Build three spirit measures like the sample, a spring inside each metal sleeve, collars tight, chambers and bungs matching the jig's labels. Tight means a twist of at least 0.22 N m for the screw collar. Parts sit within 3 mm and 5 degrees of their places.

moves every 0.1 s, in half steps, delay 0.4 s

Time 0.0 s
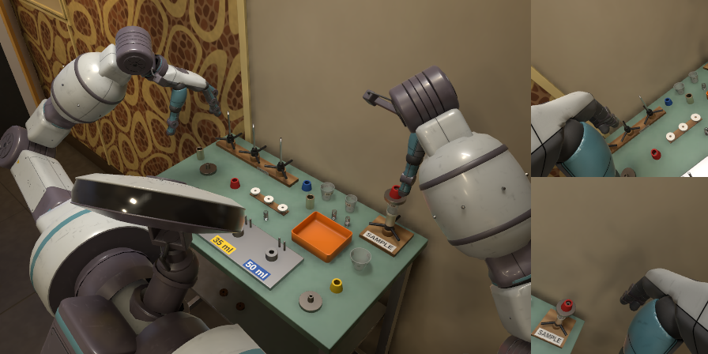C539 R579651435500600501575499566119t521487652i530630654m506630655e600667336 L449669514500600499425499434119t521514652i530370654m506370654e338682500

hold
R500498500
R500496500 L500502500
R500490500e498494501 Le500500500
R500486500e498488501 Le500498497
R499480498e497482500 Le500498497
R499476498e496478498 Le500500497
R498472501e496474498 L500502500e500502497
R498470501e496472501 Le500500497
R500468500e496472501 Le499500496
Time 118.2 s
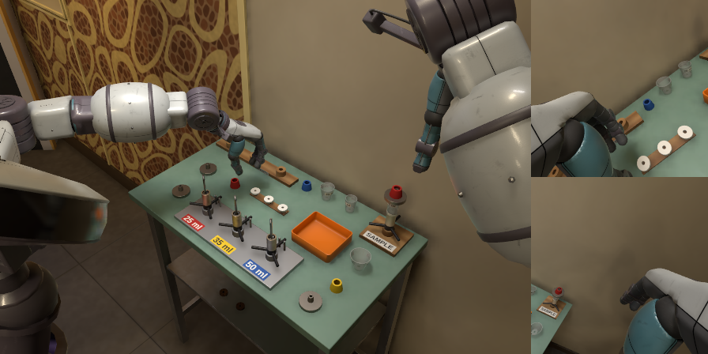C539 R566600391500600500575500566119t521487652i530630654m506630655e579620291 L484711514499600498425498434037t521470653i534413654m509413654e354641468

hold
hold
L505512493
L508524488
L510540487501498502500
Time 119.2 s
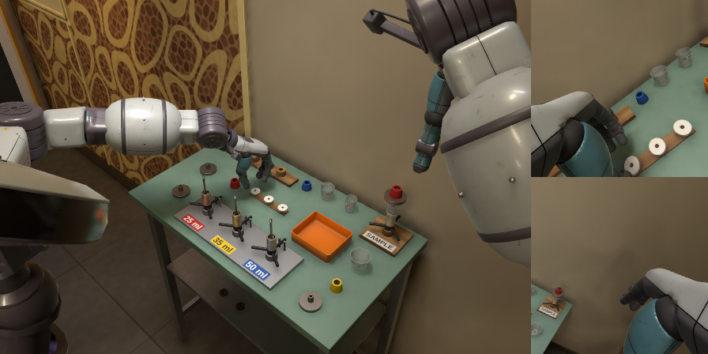C539 R566600391500600501575500566119t521487652i530630654m506630655e579620292 L488724515499600499425499434037t521470653i534413654m509413654e359646469

L500508500
hold
hold
Lt501497500i500501500m500501500
Lt501494500i500505500m500505500
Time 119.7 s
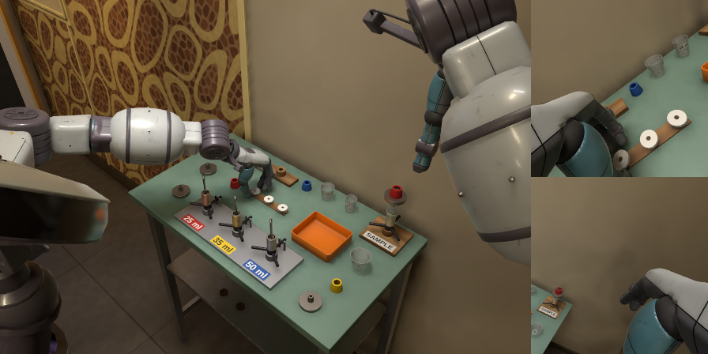C539 R566600391500600501575500566119t521487652i530630654m506630655e579620292 L488732514499600499425499433037t521470653i534413654m509413654e360649469

hold
Lt500495500i500505500m500505500
Lt500496500i500505500m500505500
Lt500496500i500505500m500505500
Lt500496500i500505500m500505500
Lt500498500i499501500m500500499
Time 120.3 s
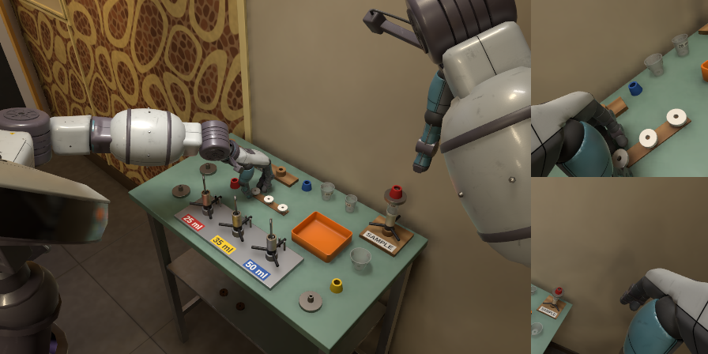C539 R566600391500600501575500566119t521487652i530630654m506630655e579620292 L488732514499600499425499433029t522466653i534417655m509417654e360649469

Lt500495498i499502499m500501499
Lt500493498
Lt500492498i500504499m500504499
hold
hold
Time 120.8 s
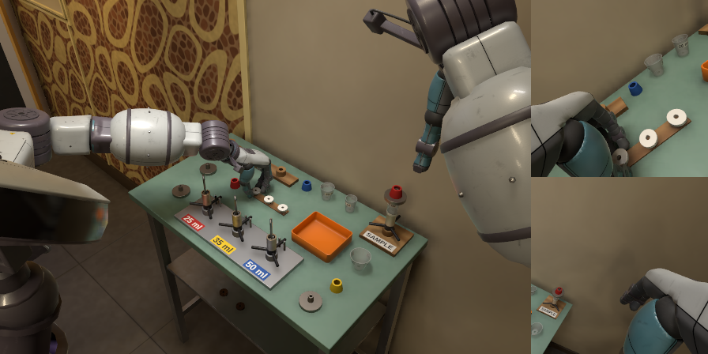C539 R566600391500600501575500566119t521487652i530630654m506630655e579620292 L488732514499600499425499433022t522463654i534422655m509421655e360649469

hold
L499476498e493484501
L495450497
L485422491
L473414480
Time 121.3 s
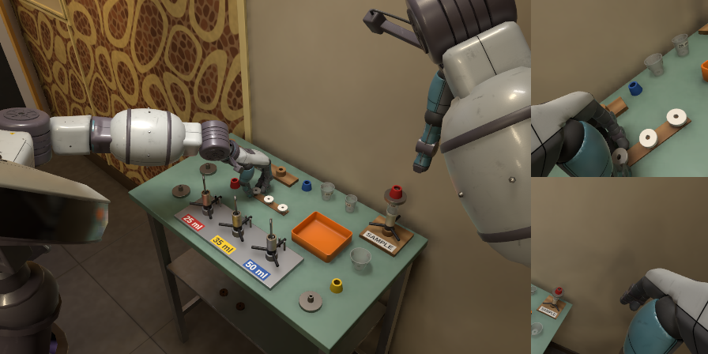C539 R566600391500600501575500566119t521487652i530630654m506630655e579620292 L488732514499600499425499433021t521462653i534421655m509421654e360649469

L462406477
L456410472
L448418468
L445422465497502500500
L440428462
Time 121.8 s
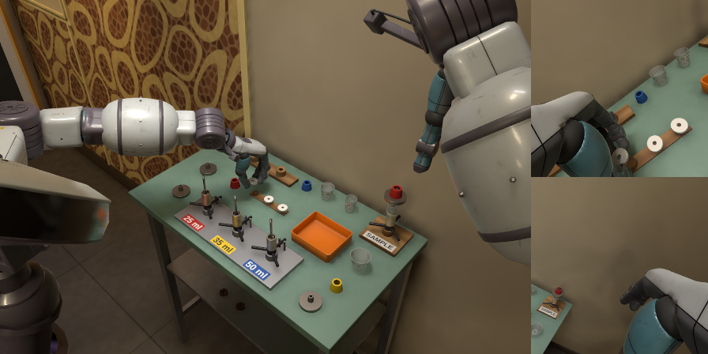C539 R566600391500600500575500566119t521487652i530630654m506630655e579620292 L485719512499600500425499433021t521462653i534421655m509421654e355644468

L434432458
L429442455
L426456452
L434486458
L448512468
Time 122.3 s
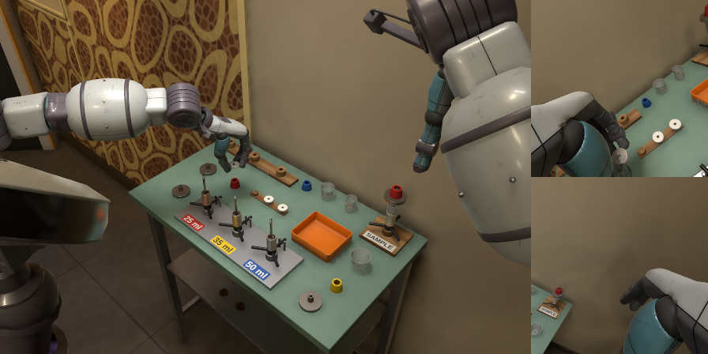C539 R566600391500600501575500566119t521487652i530630654m506630655e579620292 L472698504500600499425500434021t521462653i534421655m509421654e340636463

L470530483
L488532492
L499520498
hold
L500500500
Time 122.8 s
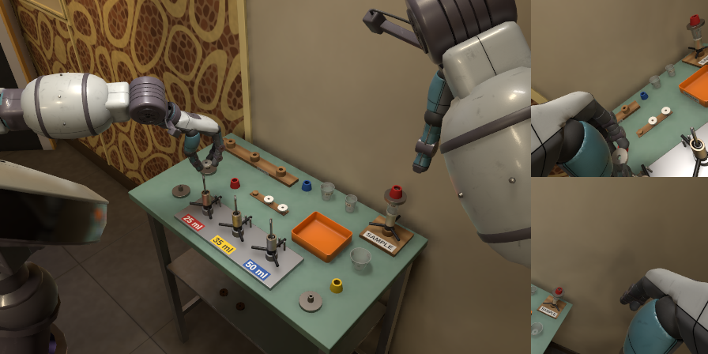C539 R566600390500600501575500566119t521487652i530630654m506630655e579620292 L456691494500600499425500434021t521462653i534421655m509421654e323630454

hold
Lt502493499i499504499
L500502500
L499506498
L499508498
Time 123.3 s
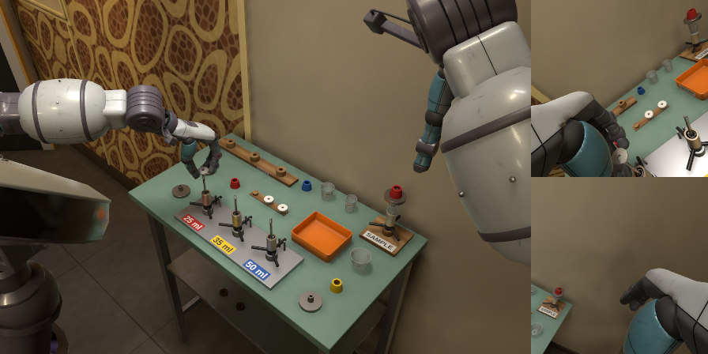C539 R566600391500600500575500566119t521487652i530630654m506630655e579620292 L454695493500600499425499434021t521462653i534421655m509421654e322630453

L499510498
L499512498
L500514500
L500512500t499493498m500502500
L500508500
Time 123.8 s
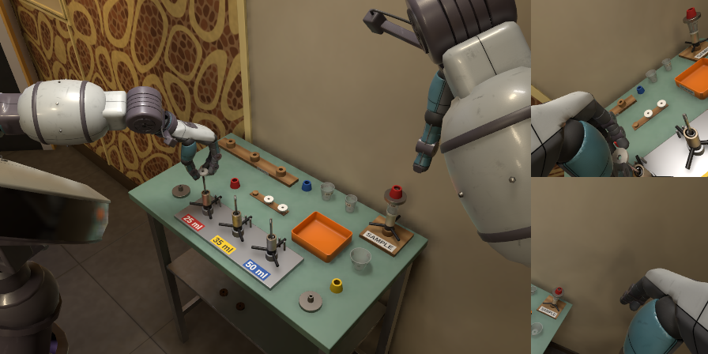C539 R566600391500600501575500566119t521487652i530630654m506630655e579620292 L454696493500600499425499434021t523462654i534421655m509422654e322630453

L500504500
hold
hold
L500516500
L500532500
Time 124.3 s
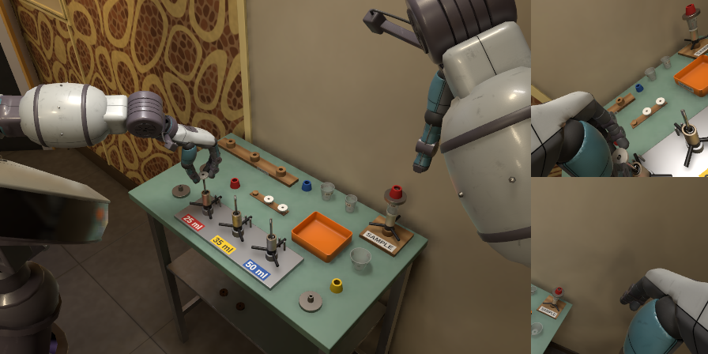C539 R566600391500600501575500566119t521487652i530630654m506630655e579620292 L454699493500600498425499434021t522462654i534421655m509421655e322630453

L500548500
L498552501
L500548500
L500538500
L500524500
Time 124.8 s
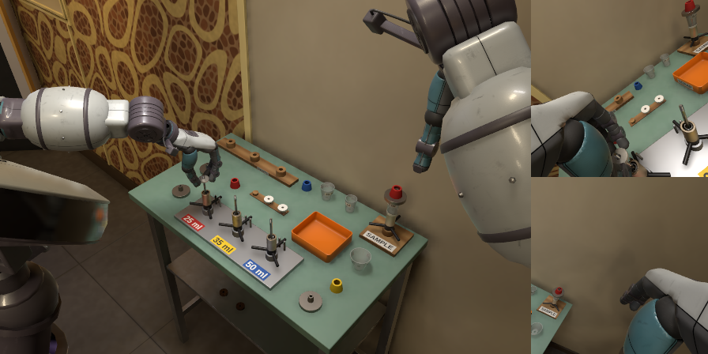C539 R566600391500600501575500566119t521487652i530630654m506630655e579620292 L454703493500600498425499434021t522462653i534421655m509421655e322631453

L500514500
L500506500
L500502500
hold
hold
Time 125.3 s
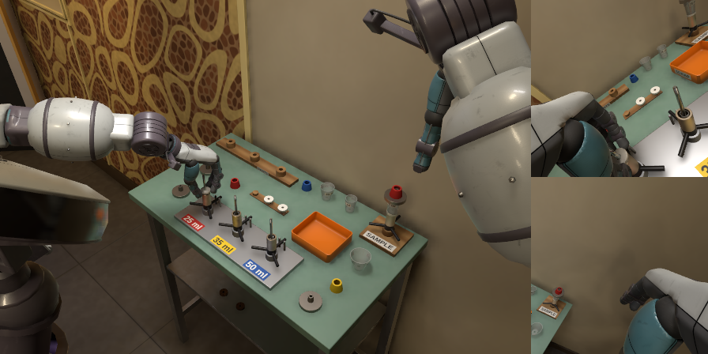C539 R566600391500600501575500566119t521487652i530630654m506630655e579620292 L454712493500600498425499434021t522462653i534421655m509421655e323632454

L500502500t501497499i500502499m500502499
Lt500501500i500501500m500501500
Li500499500m500499500
L500500500
L500498500t500501500i500498500m500498500
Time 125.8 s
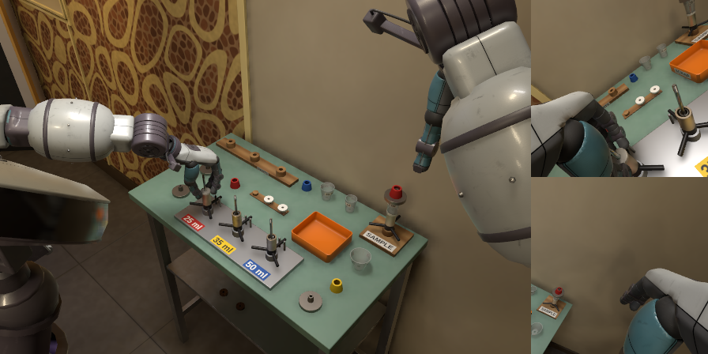C539 R566600391500600501575500566119t521487652i530630654m506630655e579620292 L454713493500600499425499434021t522462653i534421655m509421655e323633454

L500492500i500498500m500498500
L500474500t500505500i500495500m500494500
L501452502t500508500i500493500m500492500
L506424501t500506500m500495500
L514408504i499497500
L532406510
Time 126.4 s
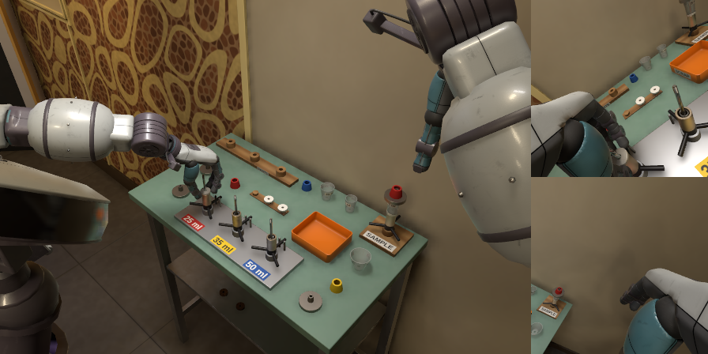C539 R566600391500600500575500566119t521487652i530630654m506630655e579620292 L454712493500600498425499434025t522464654i534419655m509419655e323633454

L550420516e543500530
L574454524e566506542
L591488531
L596522532
L587550530
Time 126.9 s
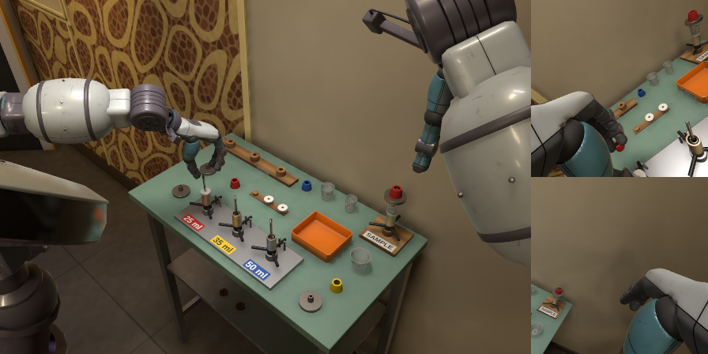C539 R566600390500600501575500566119t521487652i530630654m506630655e579620292 L458692494500600499425499434038t521471654i533412655m509413655e324631454

L580564527
L573570525
L566580523e570530522
L561582520
L548578517
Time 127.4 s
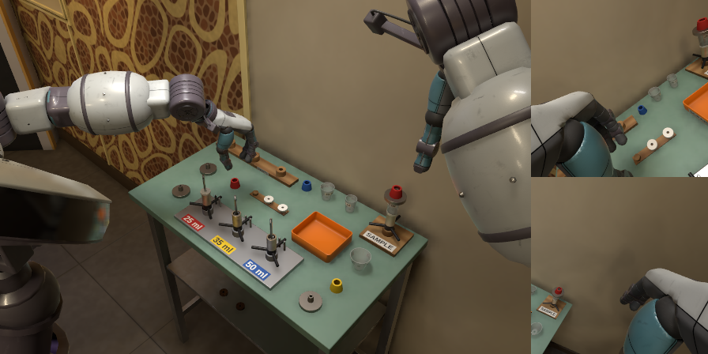C539 R566600391500600500575500566119t521487652i530630654m506630655e579620292 L477693500499600498425498434038t521471654i533412655m509413655e344635465

L536568512
L519552508
L507538502
L501520502
L500510500
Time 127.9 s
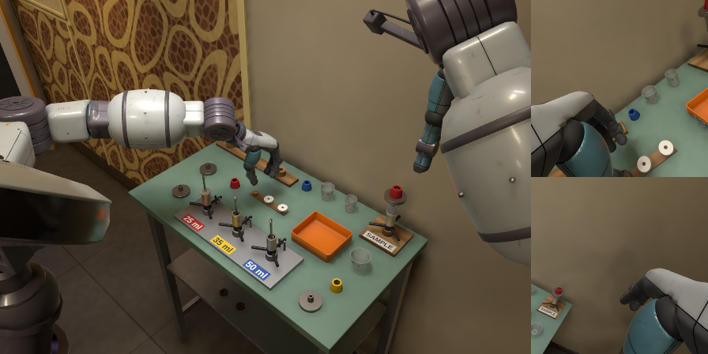C539 R566600391500600500575500566119t521487652i530630654m506630655e579620292 L494713506499600498425498434038t521471654i533412655m509413655e361643470

hold
hold
L500500500
L502506496
L507516489
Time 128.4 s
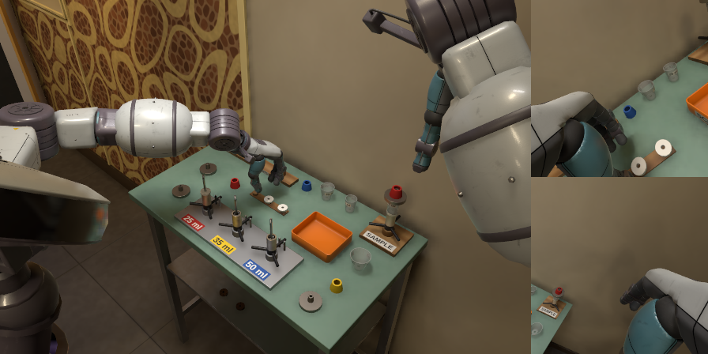C539 R566600391500600501575500566119t521487652i530630654m506630655e579620292 L496720507500600498425499434038t521471654i533412655m509413655e364647470

L510532487501498502500
L508542491
L505546496e510510500
L502538499
L500528500
L499520498
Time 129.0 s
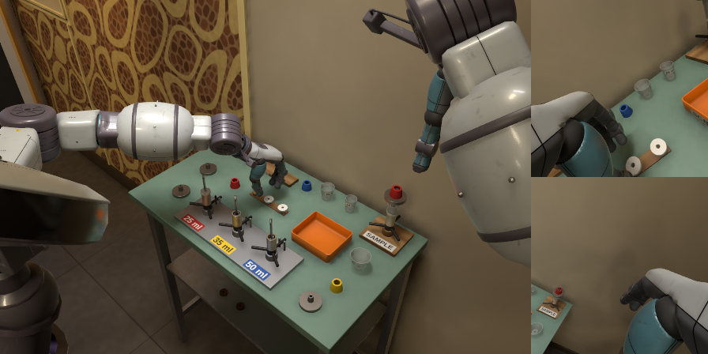C539 R566600391500600501575500566119t521487652i530630654m506630655e579620292 L497723505499600499425499434038t521471654i533412655m509413655e365648470

L500512500
hold
hold
Lt500497500i500503500m500503500
Lt500493500i500506500m500506500
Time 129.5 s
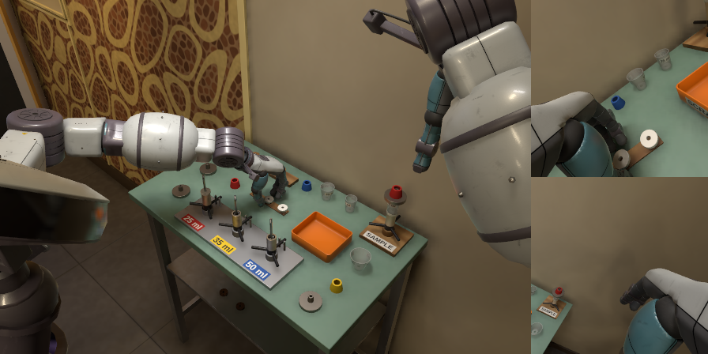C539 R566600391500600500575500566119t521487652i530630654m506630655e579620291 L498732505499600499425498433038t521471654i533412655m509413655e367651470

hold
Lt500494500i500506500m500506500
Lt500495500i500506500m500506500
Lt500495500i500506500m500506500
Lt500499499i500502499m500502499
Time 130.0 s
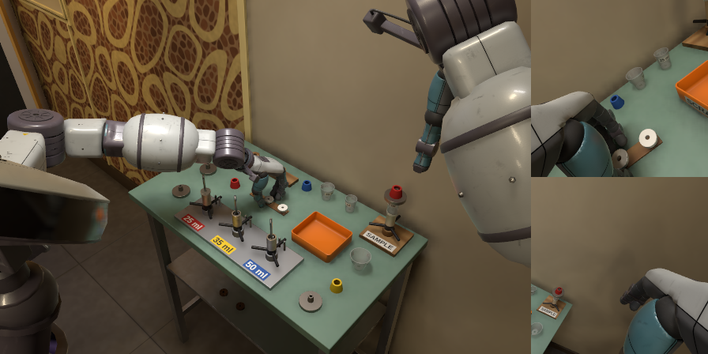C539 R566600391500600501575500566119t521487652i530630654m506630655e579620291 L498732505499600499425499433033t521468654i533415655m509415655e367651470

Lt500495498i500502499m500502498
Lt500492498i500502499m499502498
hold
Li499503499m500503499
hold
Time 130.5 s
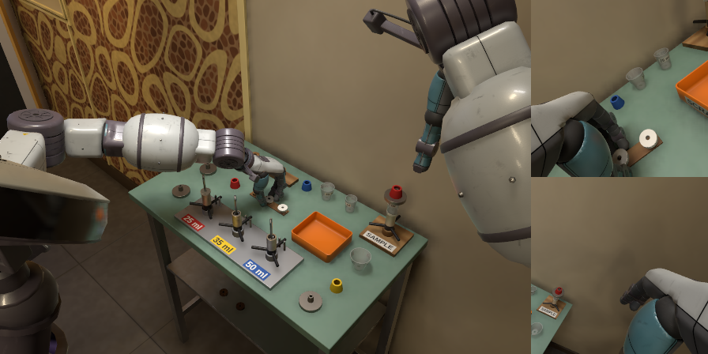C539 R566600391500600501575500566119t521487652i530630654m506630655e579620291 L498732505499600499425499433022t522464654i534422655m509422655e367651470

L499488498t501494498
L497464497
L494438489
L488418479
L480410470
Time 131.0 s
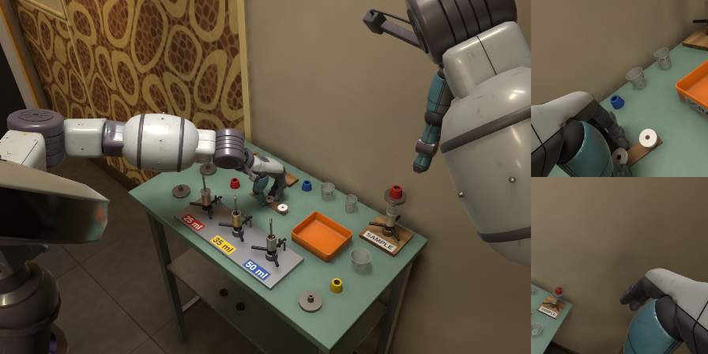C539 R566600391500600501575500566119t521487652i530630654m506630655e579620291 L498732505499600499425499433021t521462653i533421655m509421654e367651470

L475408461e463462497
L472414453e459462495
L467420447497502500500e457466492
L463426442e454472489
L462430438e456474487
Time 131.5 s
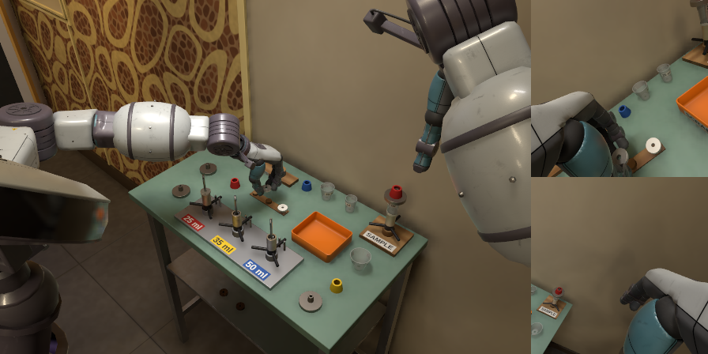C539 R566600391500600501575500566119t521487652i530630654m506630655e579620291 L496717501499600499425499433021t522462653i533421655m509421654e362646470

L458438431e457476486
L456448428e453478484
L455472430e456482484
L464500441
L475522461
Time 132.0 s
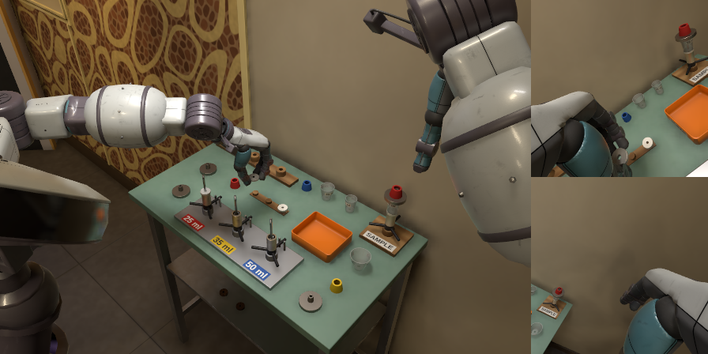C539 R566600391500600501575500566119t521487652i530630654m506630655e579620292 L487697488500600499425500434021t522462653i533421655m509421654e351638467

L489532480
L495526494
L499514498
hold
hold
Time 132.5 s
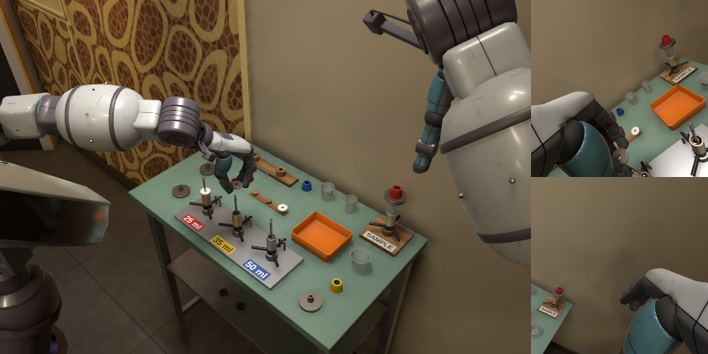C539 R566600390500600501575500566119t521487652i530630654m506630655e580620292 L477691472500600499425499434021t522462653i533421655m509422654e342635464

hold
L500502500
L500504500
L499506498
L499510498
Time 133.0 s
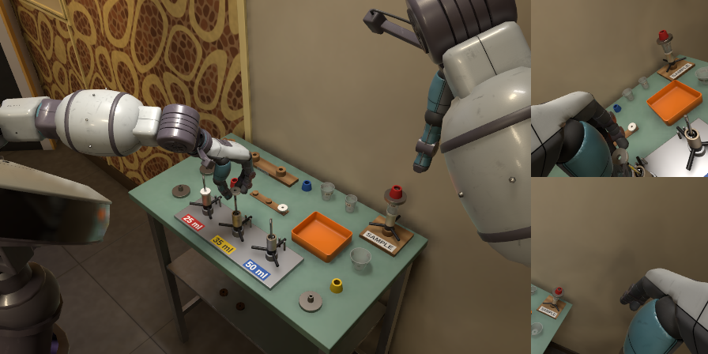C539 R566600391500600501575500566119t521487652i530630654m506630655e580620292 L477695472500600498425499434021t522462653i533421655m509422654e341635464

L499512498502500499500
L500512500
L500512500
L500512500
L500508500
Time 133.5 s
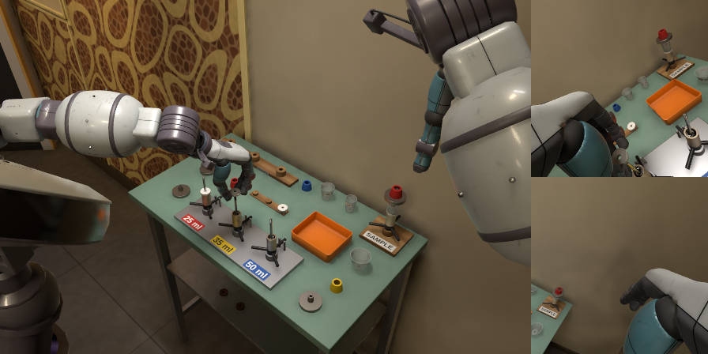C539 R566600391500600501575500566119t521487652i530630654m506630655e580620292 L477696471500600498425499434021t522462653i533421655m509422654e341635464

hold
L500500500
hold
hold
L500516500
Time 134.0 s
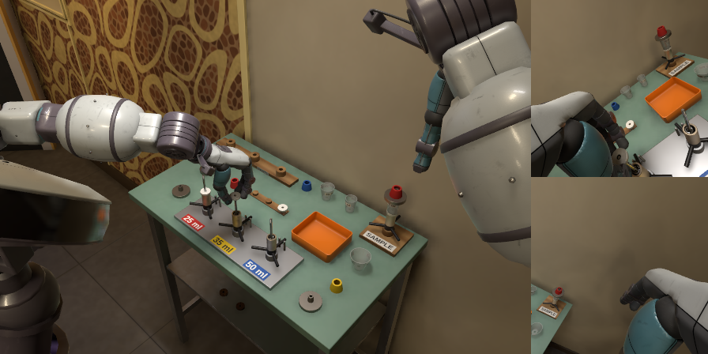C539 R566600391500600501575500566119t521487652i530630654m506630655e580620292 L477699471500600499425499434021t522462653i533421655m509422654e341636463

L500534500
L500550500
L501552502
L500546500
L500536500
L500524500
L500516500
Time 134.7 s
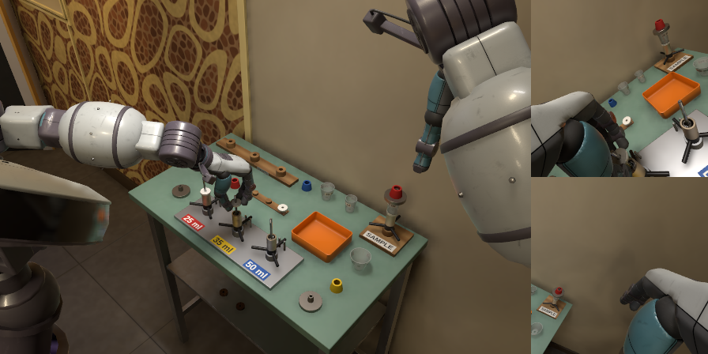C539 R566600391500600501575500566119t521487652i530630654m506630655e580620292 L477706471500600499425499434021t522462653i533421655m509422654e341638463

hold
hold
L500500500
hold
hold
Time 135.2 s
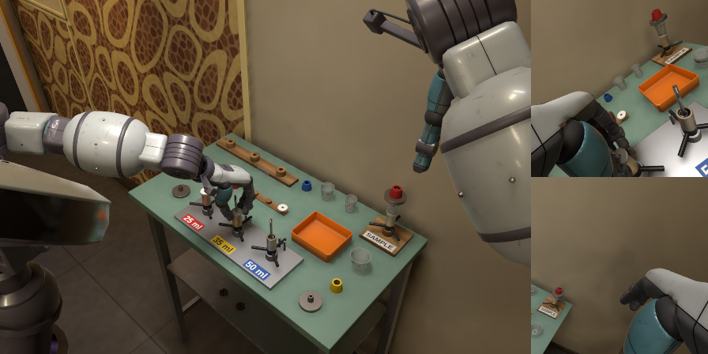C539 R566600391500600501575500566119t521487652i530630654m506630655e580620292 L477713471500600499425499434021t522462653i533421655m509422654e342640464

L500502500t500497500i500502500m500501500
Lt500501500i500501500m500501500
Li500499500m500499500
L500500500
L500498500t500501500i500498500m500498500
L500492500i500498500m500498500
L500472500t500505500i500495500m500494500
L500446500t500507500i500494500m500493500
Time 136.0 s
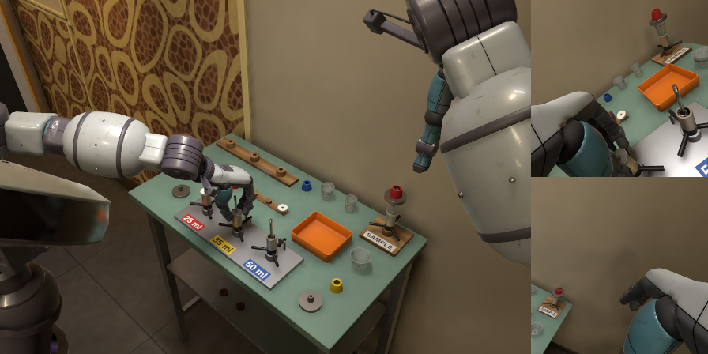C539 R566600391500600501575500566119t521487652i530630654m506630655e580620292 L477713471500600499425499434023t522464653i533420655m509421655e342640464

L501416502t500505500e497476500
L507400505t500503500e503470503
L526408522
L548436543
L569480562
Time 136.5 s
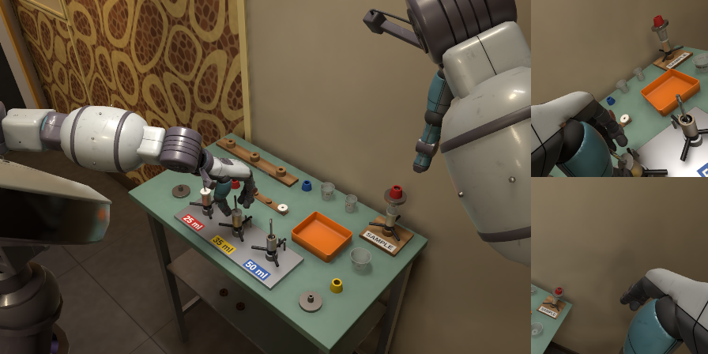C539 R566600391500600500575500566119t521487652i530630654m506630655e580620292 L477706471500600499425500434035t521470653i533414655m509414655e341639463

L580518569
L577552568
L571566564e573524520
L561580556
L555584548503500500500
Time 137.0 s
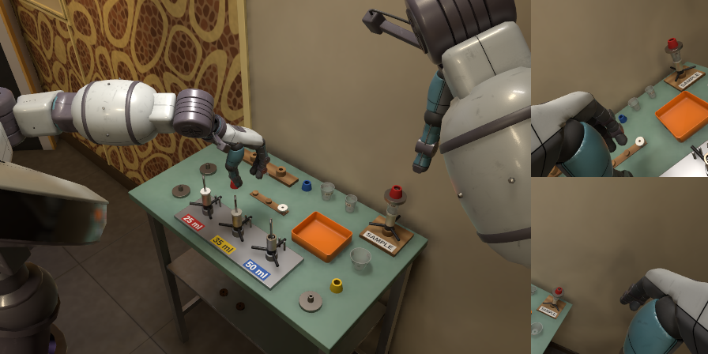C539 R566600390500600501575500566119t521487652i530630654m506630655e579620292 L487691480500600499425499434038t521471653i534413655m509413655e349636467

L541584537
L528576524
L511560514
L505544506
L501524502
